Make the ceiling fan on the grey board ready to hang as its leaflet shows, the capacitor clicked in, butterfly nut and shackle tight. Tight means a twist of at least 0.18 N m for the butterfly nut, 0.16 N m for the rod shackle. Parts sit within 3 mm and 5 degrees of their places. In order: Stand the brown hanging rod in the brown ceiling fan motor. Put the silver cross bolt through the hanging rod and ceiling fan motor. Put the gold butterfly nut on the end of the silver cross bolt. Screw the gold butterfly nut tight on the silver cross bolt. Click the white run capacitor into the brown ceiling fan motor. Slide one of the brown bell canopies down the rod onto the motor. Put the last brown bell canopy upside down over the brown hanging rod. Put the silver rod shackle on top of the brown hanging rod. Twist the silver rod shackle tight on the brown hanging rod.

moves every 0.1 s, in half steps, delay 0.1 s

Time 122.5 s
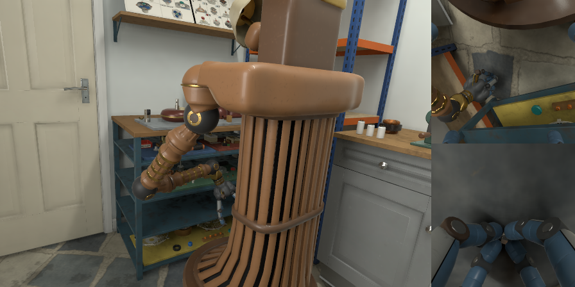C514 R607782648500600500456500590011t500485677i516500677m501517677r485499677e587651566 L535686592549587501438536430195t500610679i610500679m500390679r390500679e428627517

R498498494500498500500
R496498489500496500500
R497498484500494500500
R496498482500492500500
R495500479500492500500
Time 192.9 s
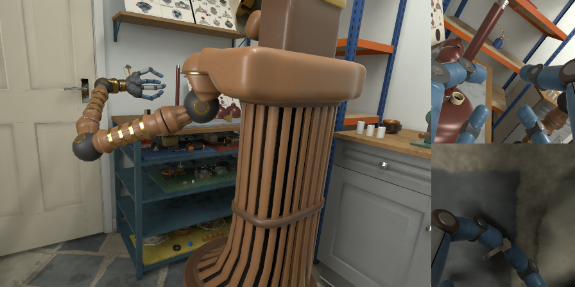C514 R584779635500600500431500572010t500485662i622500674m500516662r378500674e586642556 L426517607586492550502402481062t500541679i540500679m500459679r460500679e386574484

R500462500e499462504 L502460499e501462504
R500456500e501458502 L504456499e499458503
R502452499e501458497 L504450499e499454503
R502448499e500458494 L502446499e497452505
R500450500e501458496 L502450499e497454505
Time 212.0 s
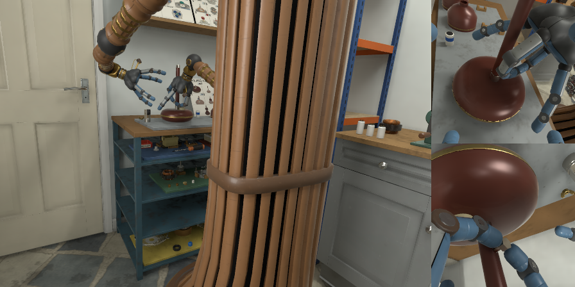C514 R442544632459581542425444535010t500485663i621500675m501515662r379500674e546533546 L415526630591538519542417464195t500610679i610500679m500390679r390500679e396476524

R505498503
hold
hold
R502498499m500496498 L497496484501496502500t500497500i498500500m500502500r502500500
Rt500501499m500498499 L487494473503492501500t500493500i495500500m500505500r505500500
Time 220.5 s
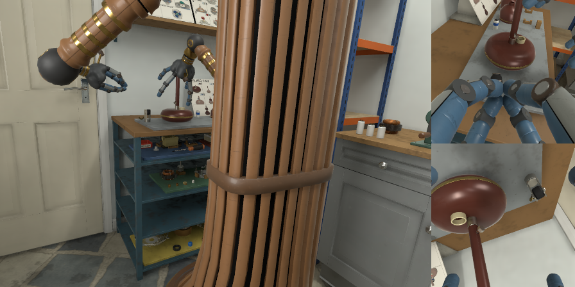C514 R445524606459581542425444535195t500390679i610500679m500609679r390500679e545534542 L382523591569537562562426474006t500512680i512500679m500487680r488500680e382504454

Re515492531
Re515492531 Lt500499499
Re515490533
Re516488535
Re517488537
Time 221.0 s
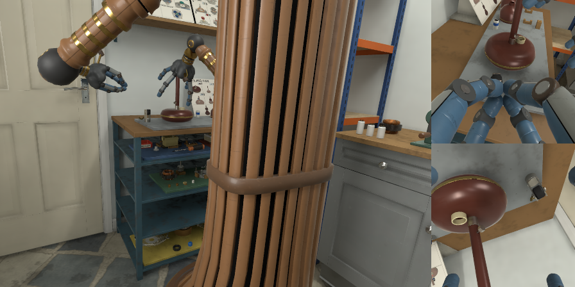C514 R445524606460581542425444535195t500390679i610500679m500609679r390500679e550533549 L382523591569537562562426474006t500513679i512500679m500487679r488500680e382504454

Re517486539
Re518484540
Re518482540
Re518480542
Re519476544
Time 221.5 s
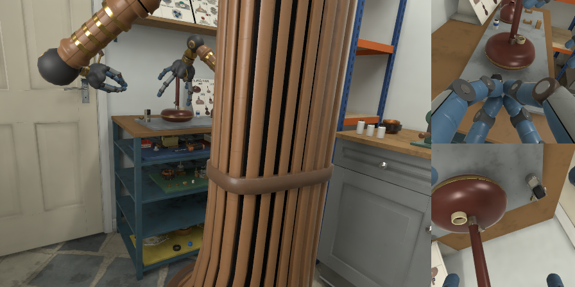C514 R445524606460581543425444535195t500390679i610500679m500609679r390500679e555529559 L382523591569537562562426474006t500513679i512500679m500487679r488500680e382504454

Re520474546
Re520472548
Re520470548
Re519466551
Re519464551
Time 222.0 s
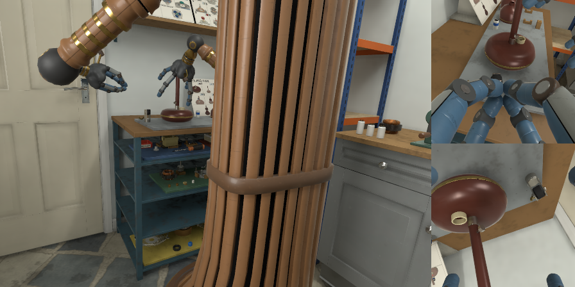C514 R445524606460581543425444535195t500390679i610500679m500609679r390500679e562523570 L382523591569537562562426474006t500513679i512500679m500487679r488500680e382504454

Re519460551
Re517458551
Re517454551
Re517452549
Re515448550
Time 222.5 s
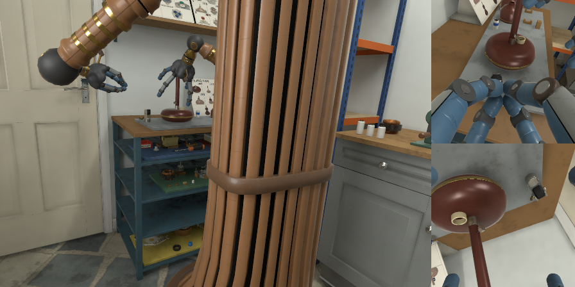C514 R445524606460581543425444535195t500390679i610500679m500609679r390500679e567512584 L382523591569537562562426474006t500513679i512500679m500487679r488500680e382504454

Re512446549
Re511444547
Re511442545
Re508438544
Re506436542
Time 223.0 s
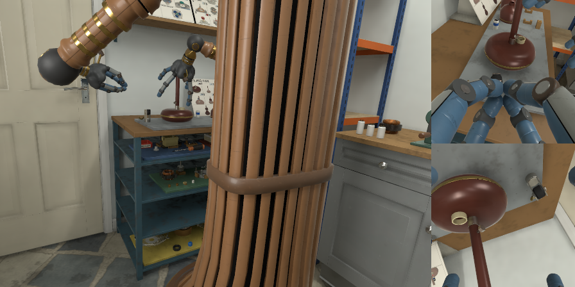C514 R445524606460581543425444535195t500390679i610500679m500609679r390500679e571498597 L382523591569537562562426474006t500513679i512500679m500487679r488500680e382504454

Re505434539
Re502432537
Re499430534
Re498430532
Re495428529
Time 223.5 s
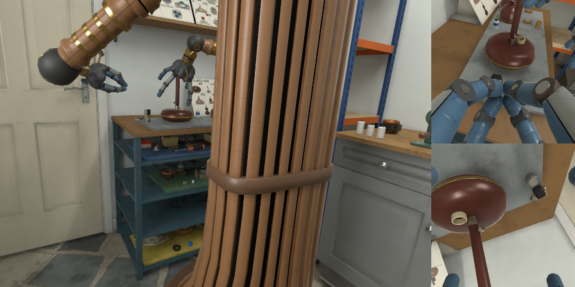C514 R445524606460581543425444535195t500390679i610500679m500610679r390500679e572479607 L382523591569537562562426474006t500513679i512500679m500487679r488500680e382504454

Re492426526
Re491424524
Re488424521
Re487426517
Re484424514
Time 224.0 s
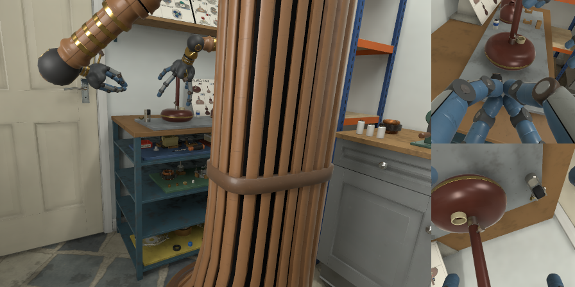C514 R445524606459581543425444535195t500390679i610500679m500610679r390500679e570459614 L382523591569537562562426474006t500513679i512500679m500487679r488500680e382504454

Re480424511
Re482426508
Re476426504
Re477436501
Re483460499
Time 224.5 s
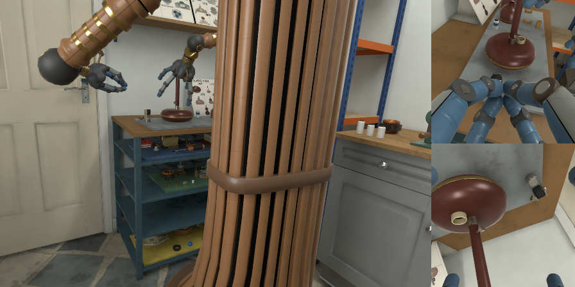C514 R445524606459581543425444535195t500390679i610500679m500610679r390500679e565438617 L382523591569537562562426474006t500513679i512500679m500487679r488500680e382504454

hold
hold
hold
hold
R494496496497498497500t500502500i498500500m500499500r502500500
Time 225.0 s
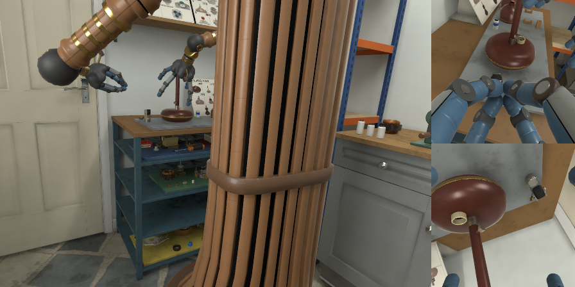C514 R445524606459581542425444535195t500390679i610500679m500610679r390500679e564433617 L382523591569537562562426474006t500513679i512500679m500487679r488500680e382504454

R486494490493496492500t500507500i493500500m500493500r507500500
R479490488492494488500t500512500i488500500m500488500r511500500
R474488486489492487500t500511500i488500500m500489500r511500500
R471486489489490485500t500508500i489500500m500490500r510500500e460474492
R469486489485488482500t500505500i489500500m500490500r510500500e450476489
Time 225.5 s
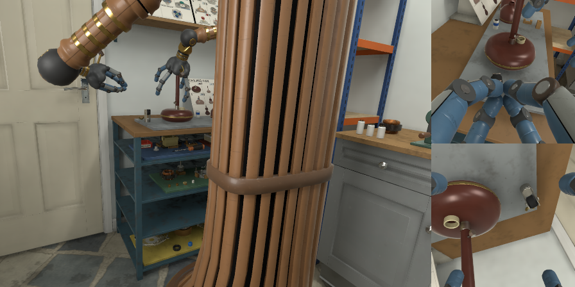C514 R440523603466588534418455534174t500403679i596500679m500597679r403500680e557429616 L381523591569537562562426474006t500513679i512500679m500487679r488500680e382504454

R468484494482488479500t500505500i489500500m500490500r510500500e445480487
R470484498482486477500t500506500i489500500m500490500r510500500
R473484501482486477500t500507500i489500500m500490500r510500500
R474484504482486479500t500508500i488500500m500490500r510500500
R477488506485486480500t500508500i488500500m500489500r510500500
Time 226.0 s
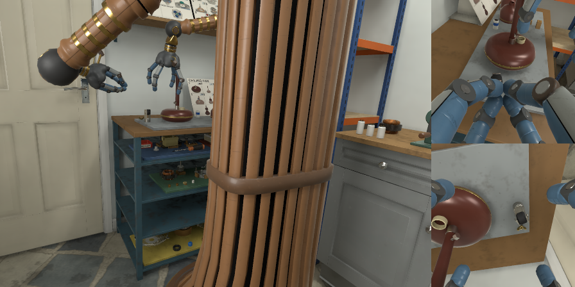C514 R431519602482597515407479529149t500413679i580500679m500582679r418500679e544424613 L382523591569537562562426474006t500513679i512500679m500487679r488500680e382504454

R479488507485488482500t500508500i488500500m500489500r511500500
R480488504488492483500t500508500i488500500m500489500r511500500
R484490503491492486500t500509500i488500500m500489500r511500500
R490490501492494490500t500509500i488500500m500488500r512500500e461506484
R494492502496496493500t500510500i488500500m500488500r512500500e466504486
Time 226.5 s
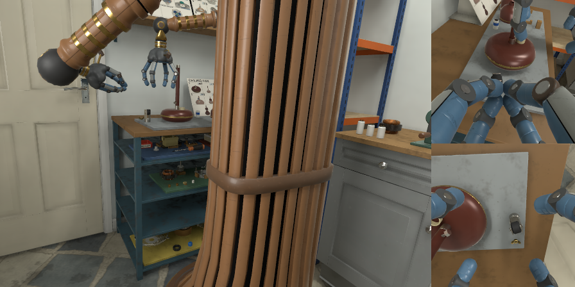C514 R426516603498600502402497520119t500426679i562500679m500565679r434500679e531427608 L381523591569537562562426474006t500513679i512500679m500487679r488500680e382504454

R498494501499498496500t500511500i488500500m500487500r513500500e478506491
Rt500512500i487500500m500487500r513500500e485506494
Rt500513500i487500500m500487500r513500500
Rt500513499i487500499m500487499r514500499
Rt500513499i487500499m500486499r514500499
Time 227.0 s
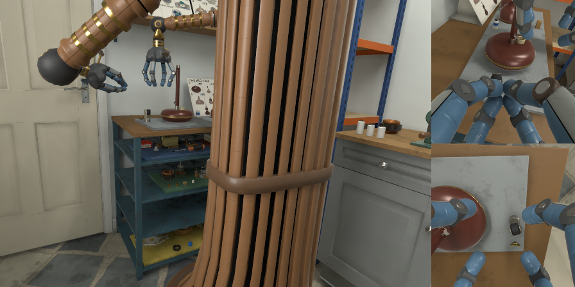C514 R425516603501600500402500519082t500445679i543500679m500546680r453500680e528426607 L382523591569537562562426474006t500513679i512500679m500487679r488500680e382504454

Rt500513500i488500500m500487500r513500500
Rt500512500i489500500m500488500r512500500 L504498499
R506498498t500512500i490500500m500488500r512500500 L506498498 B501499501
R509498497t500512500i495500500m500494500r506500500 L508498499500502500500 B502499503
R511498496498502501500t500512500i496500500m500494500r506500500 L510498499 B504498504
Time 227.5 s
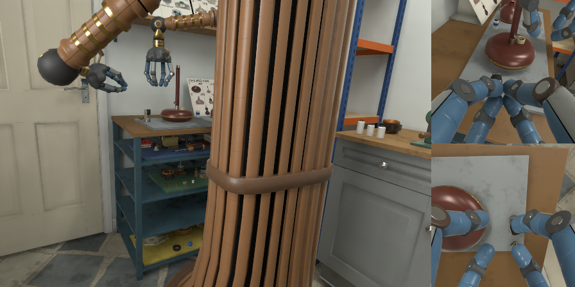C514 R425516603500600500402500519043t500465679i526500679m500528679r472500679e528426607 L382523590569537562562426474006t500513679i512500679m500487679r488500680e382504454

R511500496t500501499i496500498m500496498r504500498 L512498498500502500500 B505497505
R514500497500502500500t500509495i483500492m500482492r518500492 L513498500500502500500 B505497506
R518498496500504500500t500504500i500499500m500499500r501500500 L515498501500504500500 B506496507
R520496491500504500500t500506498i494500497m500493497r507500497 L518496496500504500500 B507495508
R521498493500504500500t500513494i484500490m500484490r516500490 L518496498500504500500 B508495510
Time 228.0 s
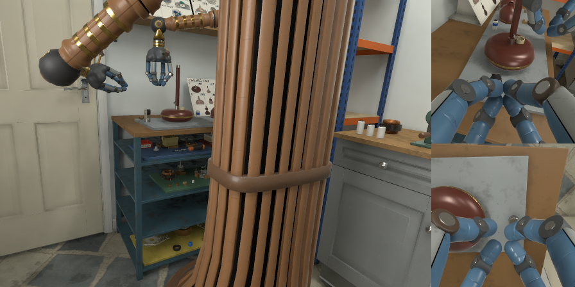C514 R425516603500600500402500519022t500476677i517500676m500518676r482500676e528426611 L382523591570536562562426474006t500513679i512500679m500487679r488500680e383504455

R523498492500504500500t500500502i506500503m500505503r495500503 L519498500500504500500 B509495510
R523498492500504500500t500500501i500500501m500500501r500500501e508496504 L519500500500504500500 B510494511
R525500492500504500500t500493505i513501506m500512506r487501506e512492504 L523500499500504500500 B511494512
R527498491500506500500 L525496498500506500500 B512494513
R528498490500506500500i507500503 L525496498500506500500 B512493513
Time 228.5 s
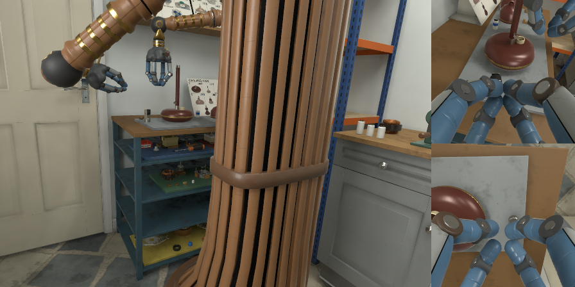C514 R425516603500600500402500519021t500478678i519500677m500519677r481500677e526424619 L382523590569536562562426474006t500513679i512500679m500487679r488500680e384505455

R528498490500506500500r497500501 L525498500500506500500 B512492514
R530498490498506501500 L527498499500506500500 B513492514
R530498490498506501500 L529496499501506502500 B513492515
R530498490499506498500 L529498499500506500500 B514492515
R532498487499506498500 L529498499500506500500e494494508 B514492516
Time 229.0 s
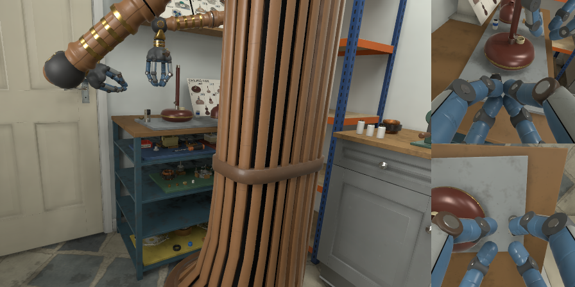C514 R425516603500600500402500519027t500476679i524500679m500523679r476500678e524423629 L382523590569537562562426474006t500513679i512500679m500487679r488500680e386506456

R532498489500506500500 L528498501500508500500 B514492516
R533498491500506500500 L529498499500508500500 B514491516
R532498489500506500500e515494506 L531498498500506500500 B515491516
R535498490500506500500e515494506 L530498501500506500500 B515491516
R532498489500506500500e515496506 L530498501500506500500 B514492516
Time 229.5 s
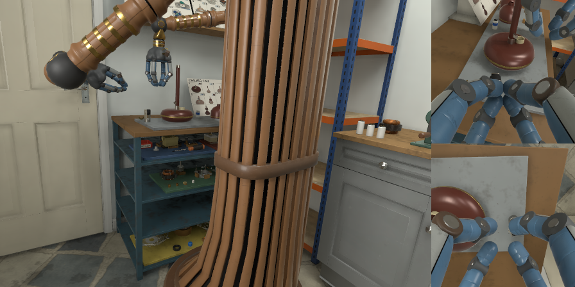C514 R425516603500600500402500519027t500476679i524500679m500523679r476500678e520421640 L382523590569537562562426474006t500513679i512500679m500487679r488500680e387507457

R532500487497506499500 L529498499500506500500 B514492516
R532500487499506498500 L528498497500508500500 B514492516
R530498490500506500500 L527498499500508500500 B513492515
R531498492500506500500 L528498501500506500500 B513492514
R531498492500506500500 L527498499500506500500 B513492514
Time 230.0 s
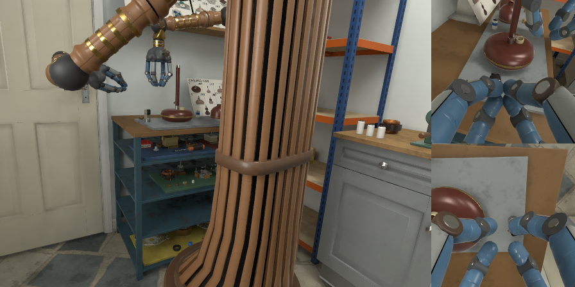C514 R425516602500600500402500519027t500476679i524500679m500523679r476500678e514420651 L382523590569536562562426474006t500513679i512500679m500487679r488500680e388508458

R527498493500506500500 L525498500500506500500 B512493514
R525498492 L523498499500504500500 B511493513
R524498490500504500500e508496504 L520498497500504500500 B511494512
R525498492500506500500e508496504 L521498499500506500500 B510494511
R521500495e508500504 L521498499 B509494510
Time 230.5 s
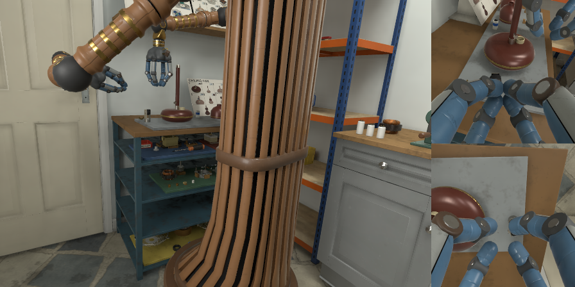C514 R425515602500600501402500519027t500476679i524500679m500523679r476500678e509419659 L382522590569536562562426474006t500513679i512500679m500487679r488500680e390509458

R521500495497504499500e508502504 L519498500500504500500 B508495509
R519498494 L517496501 B508496509
R517498494500502500500 L515498499498504501500 B507496508
R513500496500502500500 L512500498 B505496506
R512498498500502500500 L513498500500502500500 B504497505
